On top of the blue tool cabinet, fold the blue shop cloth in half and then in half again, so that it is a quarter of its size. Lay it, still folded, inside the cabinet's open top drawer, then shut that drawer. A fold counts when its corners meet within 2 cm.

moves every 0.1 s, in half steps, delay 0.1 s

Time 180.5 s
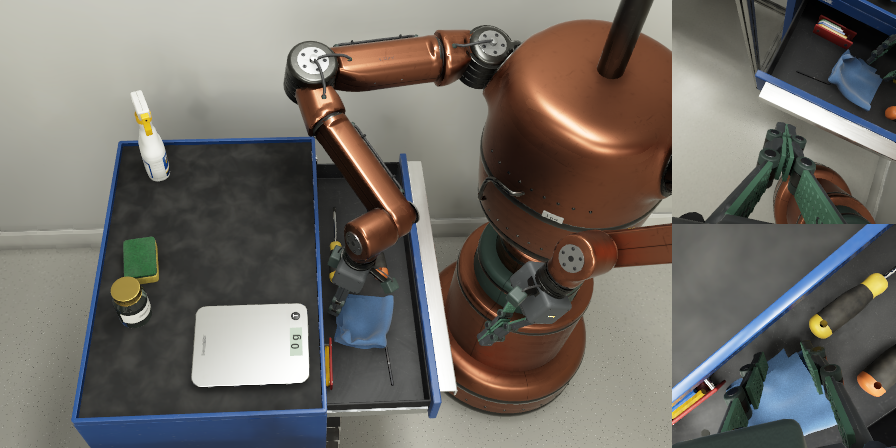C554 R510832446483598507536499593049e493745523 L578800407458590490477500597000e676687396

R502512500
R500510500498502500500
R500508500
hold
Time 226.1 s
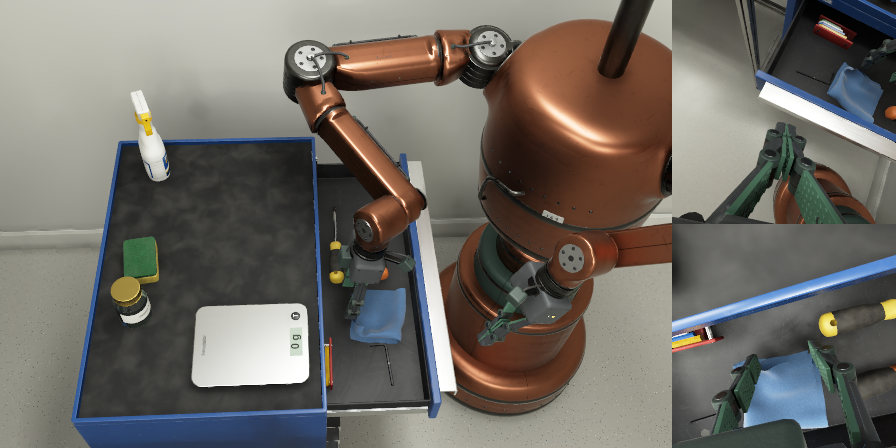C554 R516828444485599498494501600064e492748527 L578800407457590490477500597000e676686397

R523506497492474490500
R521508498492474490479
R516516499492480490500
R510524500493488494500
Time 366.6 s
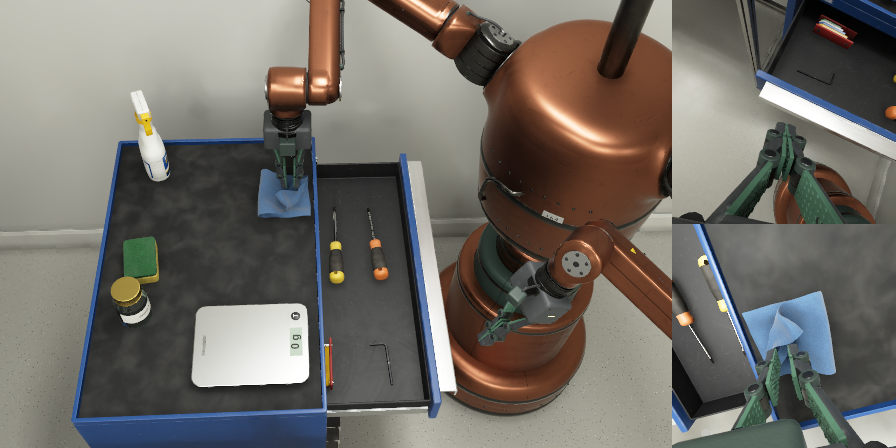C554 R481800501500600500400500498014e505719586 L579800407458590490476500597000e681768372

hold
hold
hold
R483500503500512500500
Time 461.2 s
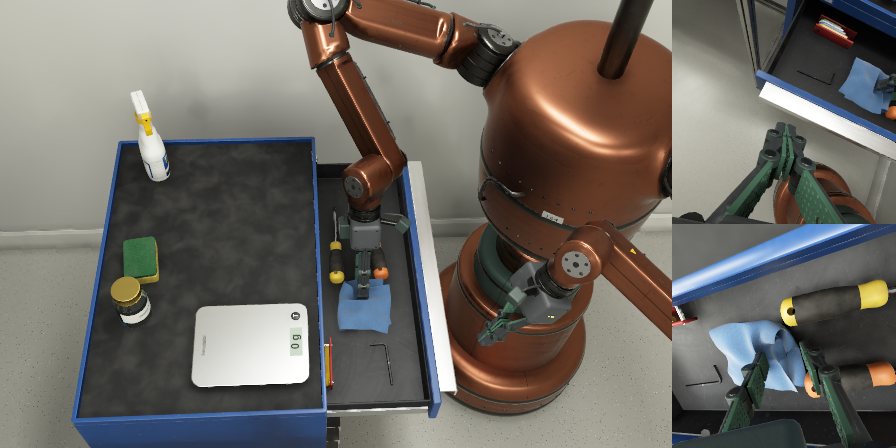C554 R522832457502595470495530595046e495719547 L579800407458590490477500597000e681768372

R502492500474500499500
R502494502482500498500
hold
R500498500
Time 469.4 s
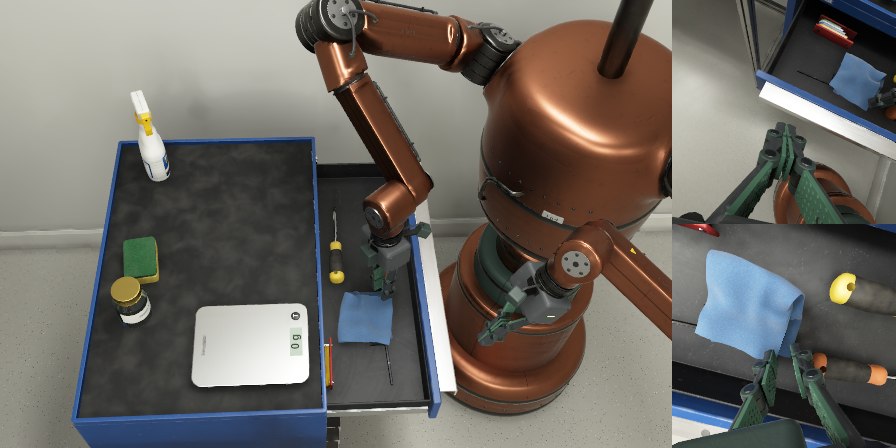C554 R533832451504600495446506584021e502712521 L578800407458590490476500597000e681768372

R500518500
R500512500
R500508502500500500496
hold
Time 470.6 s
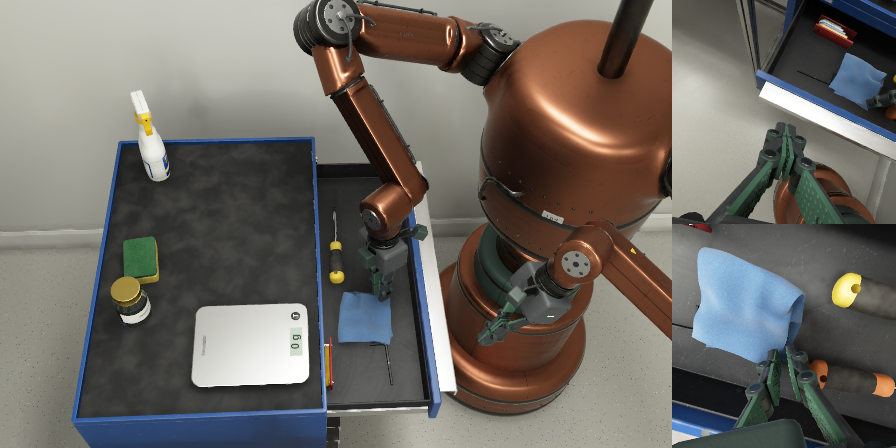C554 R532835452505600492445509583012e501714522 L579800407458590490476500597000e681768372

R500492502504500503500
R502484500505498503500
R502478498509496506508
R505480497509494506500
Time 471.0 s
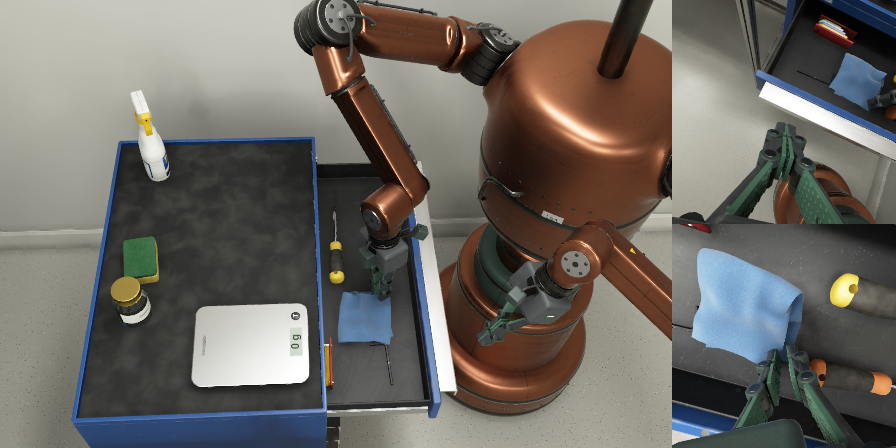C554 R532834452504600494445507583012e501713522 L578800407458590490476500597000e681768372

R505486495509492506500
R505492495507494504500
hold
hold
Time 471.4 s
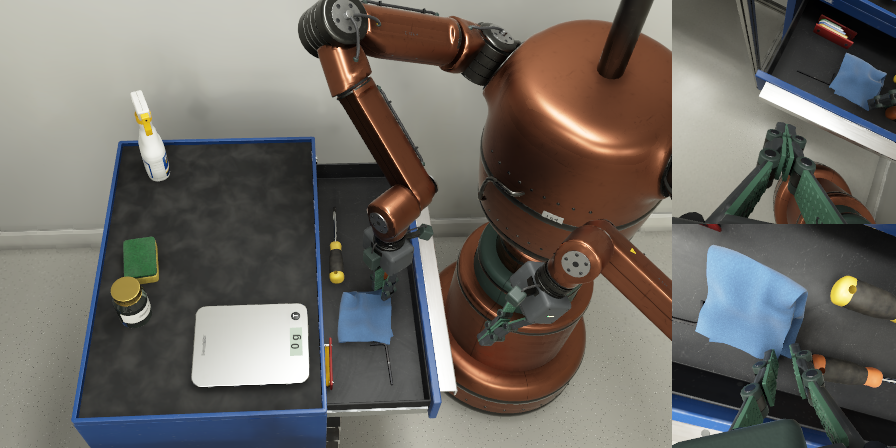C554 R533831452500600499441501581020e504711518 L578800407458590490476500597000e681768372

hold
hold
R511500494498514500497
R521498486498528500500
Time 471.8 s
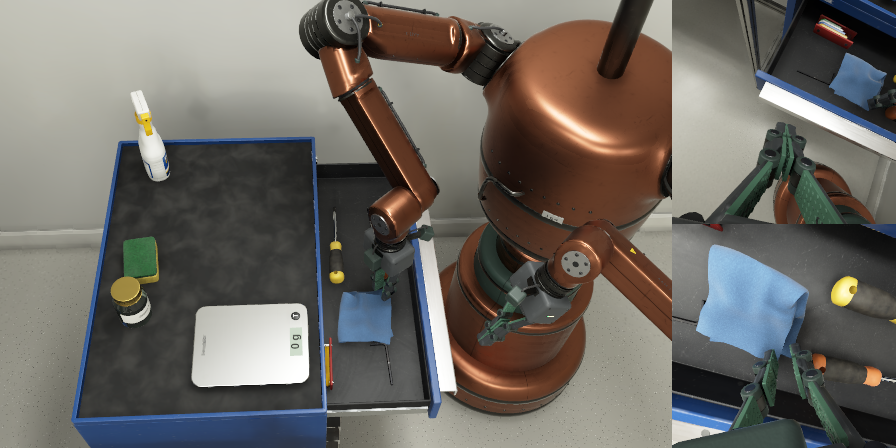C554 R533831451500600500442500581020e504711517 L578800407458590490477500597000e681768372

R530498482498538500494e514492472
R531498480498540500496
R526504483498534500500
R519512488498526500500
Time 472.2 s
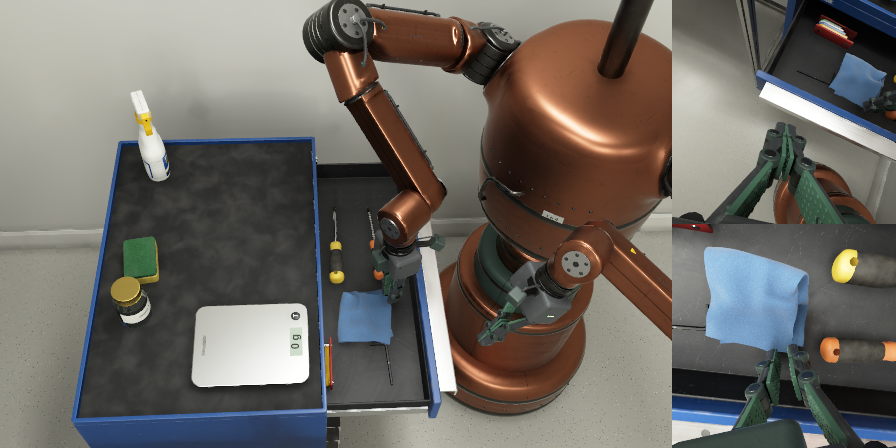C554 R538831448500600499460501592013e506710513 L579800407458590490476500597000e681767372

R511518494498516500500
R504520499
R502516500
R500512500
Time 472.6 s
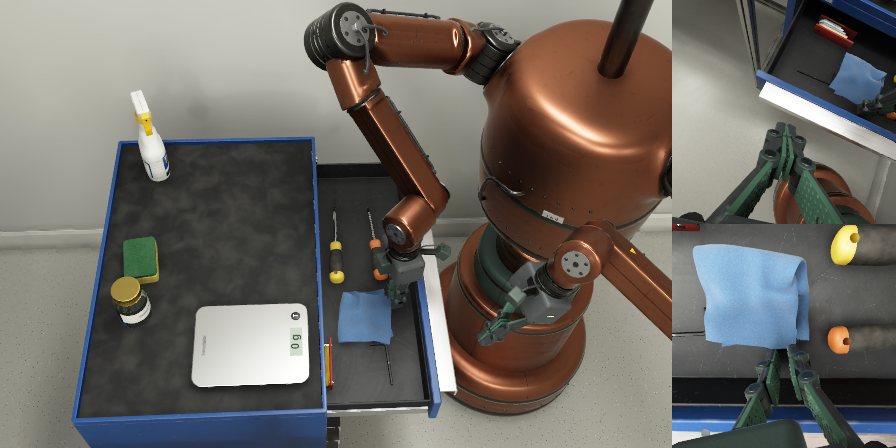C554 R540834447500600498469502595013e506711510 L578800407458590490476500597000e681768372

R500508500
hold
R499504504
R498504508
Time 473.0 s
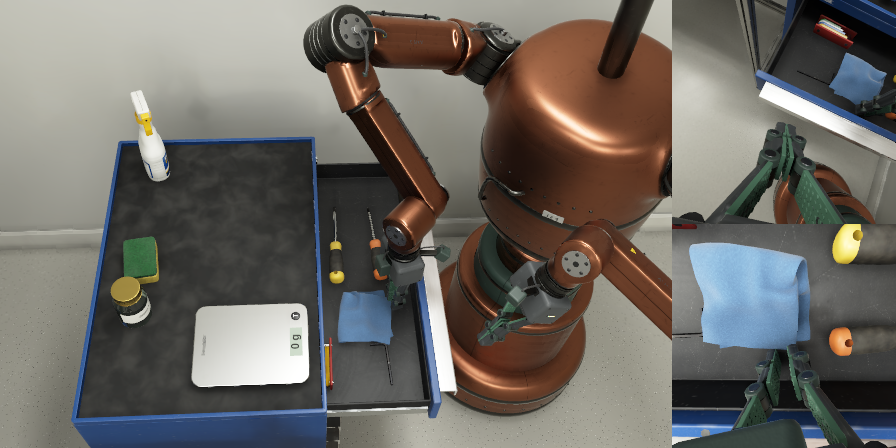C554 R540835447500600498469502595013e506712510 L579800407458590490477500597000e681767372

R498504510
R498502512
R498502512
R498502510
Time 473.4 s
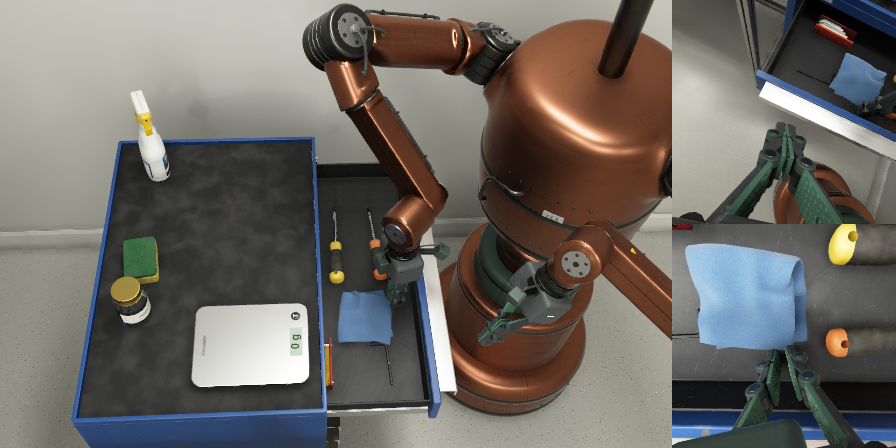C554 R539835448500600498469502595012e506712511 L579800407458590490476500597000e681768372

hold
R499502504
hold
hold
R500490502
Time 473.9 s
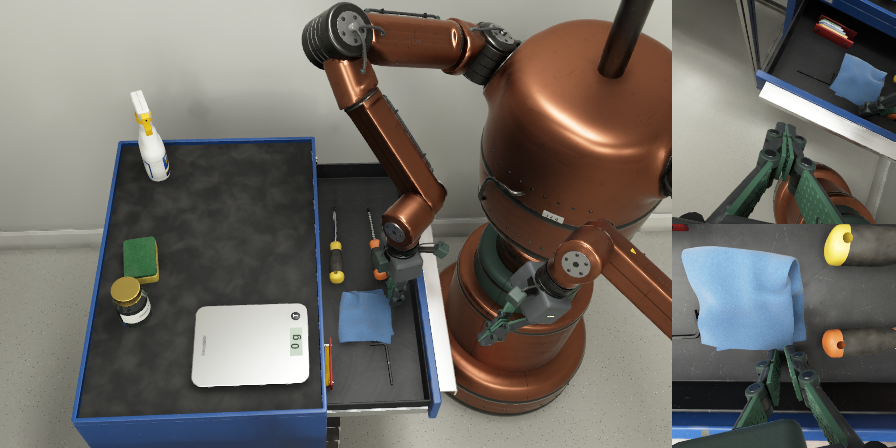C554 R539835449500600498469502595012e505712512 L579800407458590490476500597000e681768372

R500478500502502500510
R500474488502508500500
R501478476502516500522
R503488464502526500500e516492471
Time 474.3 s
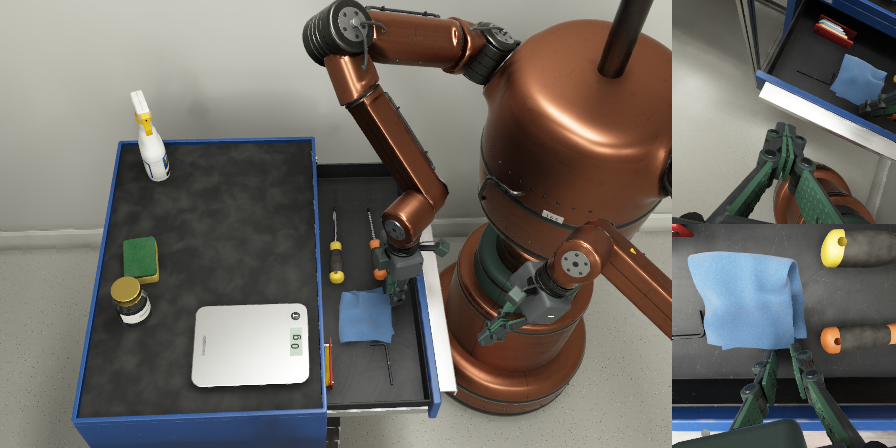C554 R539832448500600498471501596024e506711512 L578800407458590490476500597000e681767372

R503496458502530500518e518498463
R503498458502530500500e518502461
R504500462502528500500e515504466
R501500474e511502478
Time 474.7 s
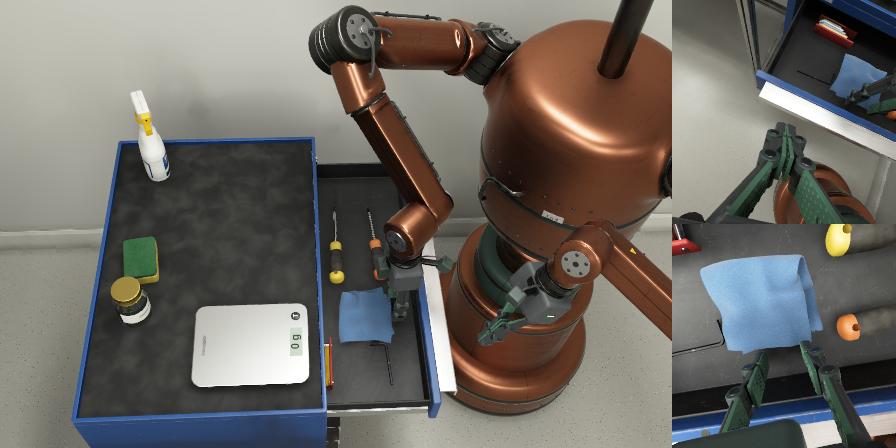C554 R540831441500600500488500599046e509710507 L579800407458590490476500597000e681768372

R500500488500510500500
hold
hold
hold
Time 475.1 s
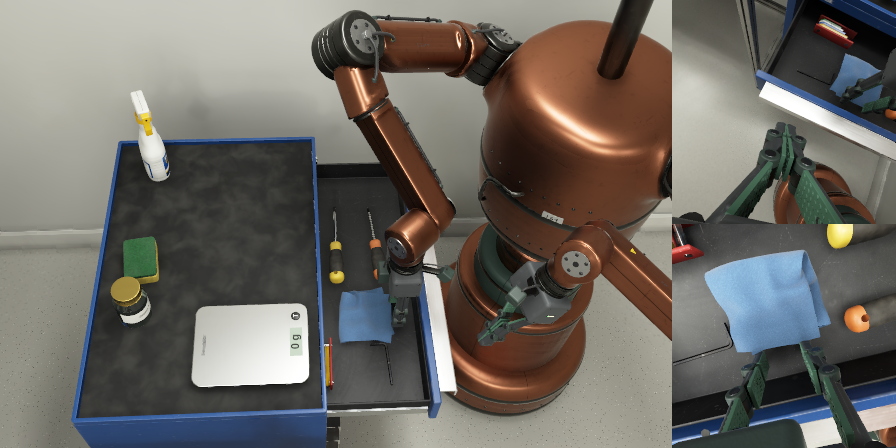C554 R540831439500600500494500600046e510711504 L578800407458590490476500597000e681768372

hold
R500500502500500500513
R500500502500500500526
R500504502
R500506502500498500535
R500508500
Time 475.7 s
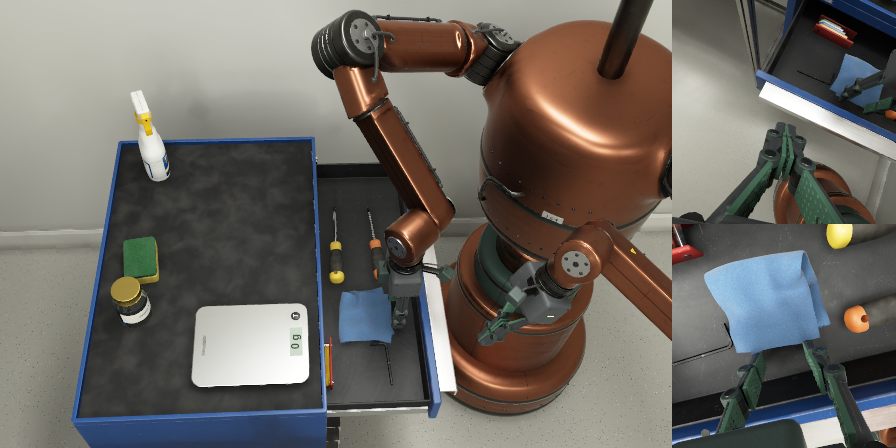C554 R540832439500600500494500600058e510711504 L578800407458590490476500597000e681768372

R500510500
R500512500
R500514500
R500514500
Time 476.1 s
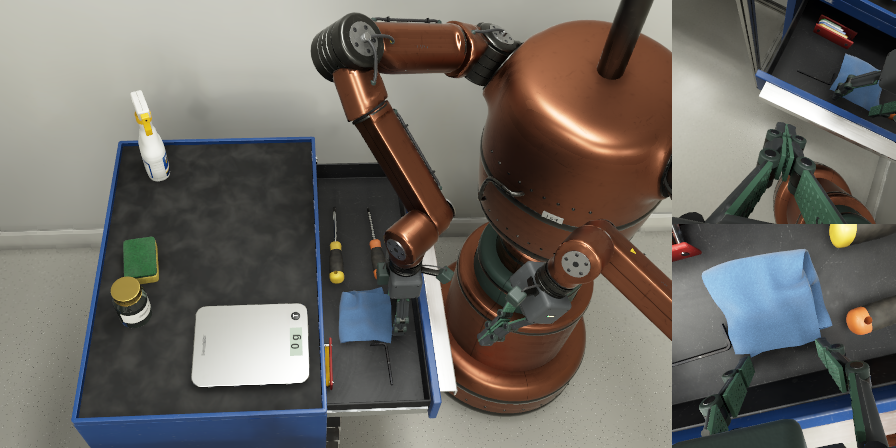C554 R540833439500600500494500600085e510712503 L579800407458590490476500597000e681768372

R500514500
R500514500
R500512500
R500510502
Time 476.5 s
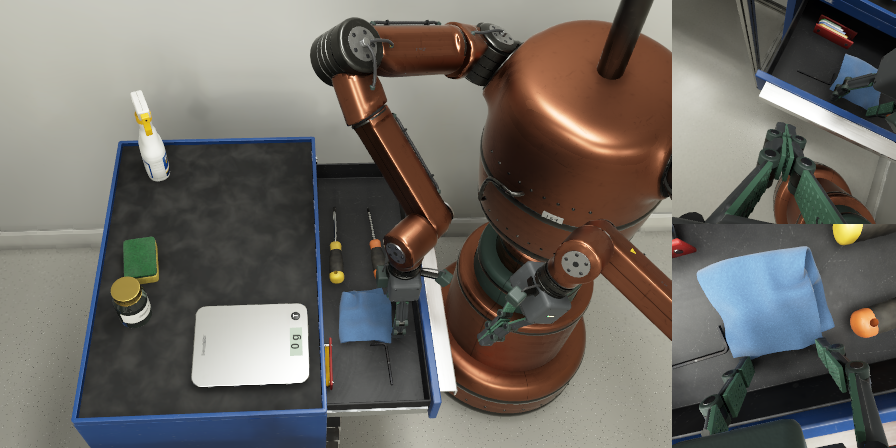C554 R540836439500600500494500600086e510714502 L578800407458590490476500597000e681768372

R500510502500500498497
R500510502500500498508
hold
hold
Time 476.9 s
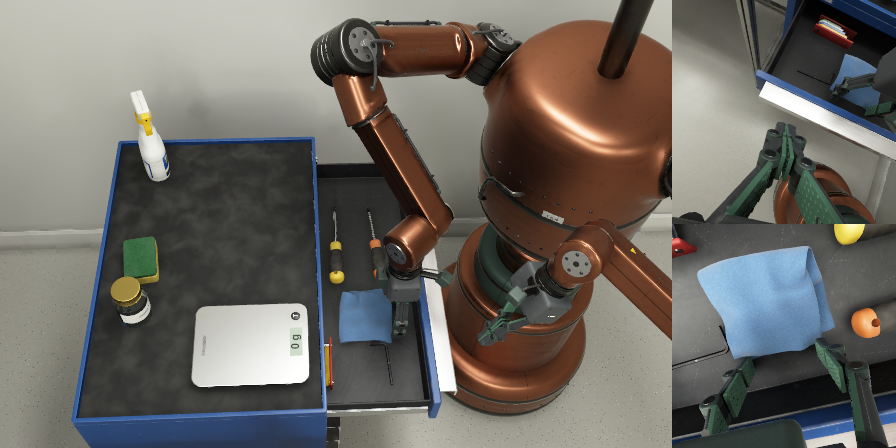C554 R540836439500600500493500600085e509714502 L579800407458590490476500597000e681768372

hold
hold
hold
hold
R501508504500500500510
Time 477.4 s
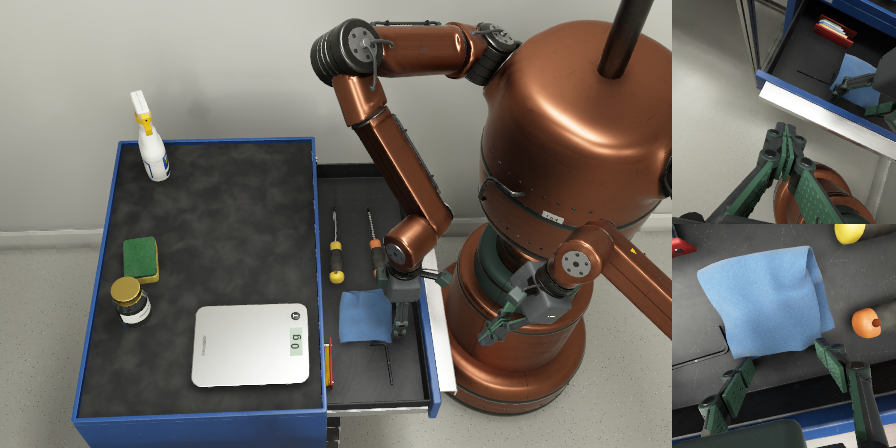C554 R540836439500600500493500600085e509714502 L579800407458590490476500597000e681768372

R501508506502500500504
R501508506502500498508
R500506508
hold
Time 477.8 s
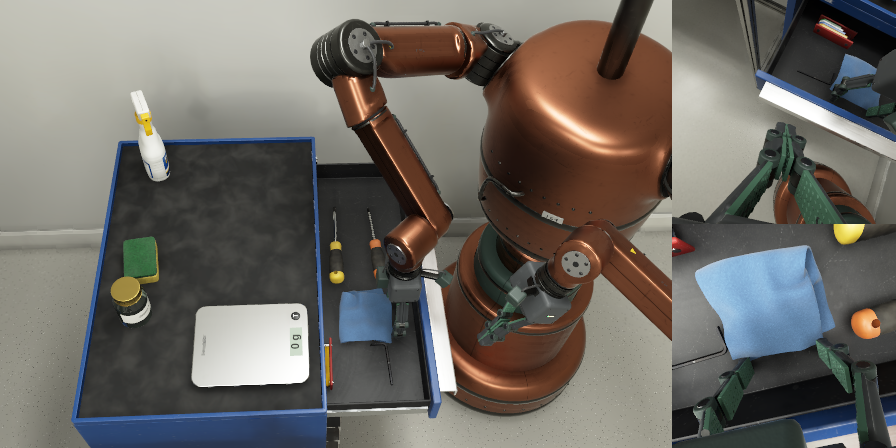C554 R540836439499600501493499600091e510714502 L579800407458590490476500597000e681768372

R500506508500500500500
R501506506500500500497
hold
R499506504500500498496
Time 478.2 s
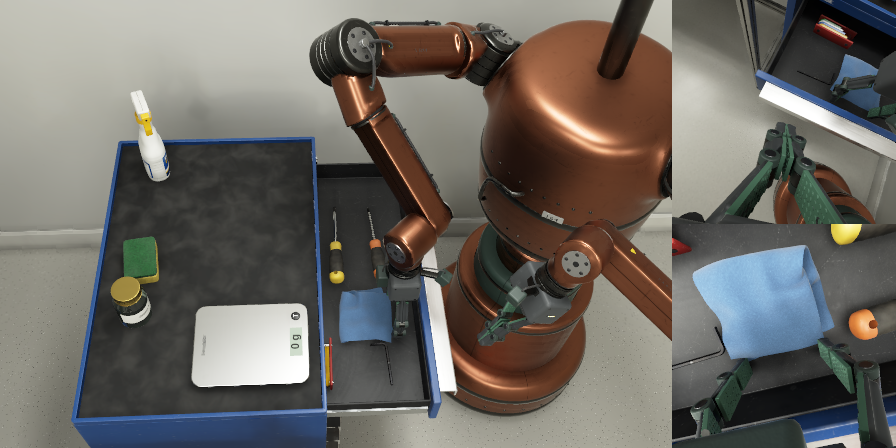C554 R540837440499600500493500600095e509714503 L579800407458590490476500597000e681768372

hold
hold
hold
hold
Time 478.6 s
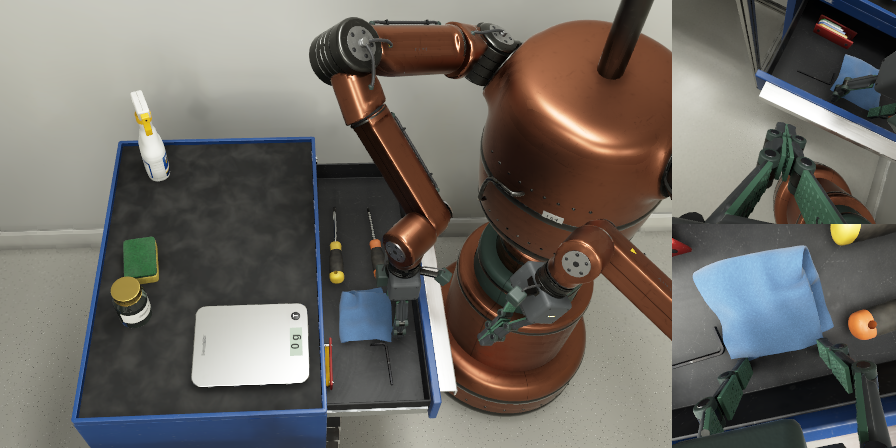C554 R539836440500600500493500600093e509714503 L579800407458590490476500597000e681768372

hold
R500500500500500500500 Le496510501
hold
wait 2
R500500500 Le496508501
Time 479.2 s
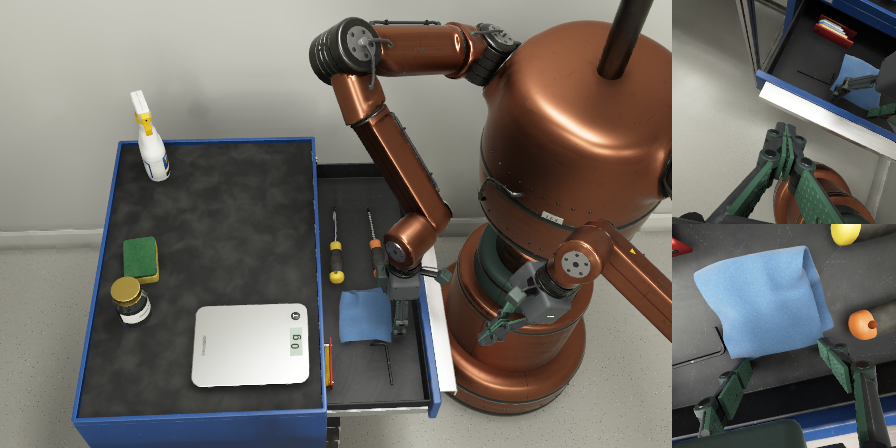C554 R539836440500600500493500600092e509714503 L578800407458590490477500597000e681769372

hold
hold
hold
hold
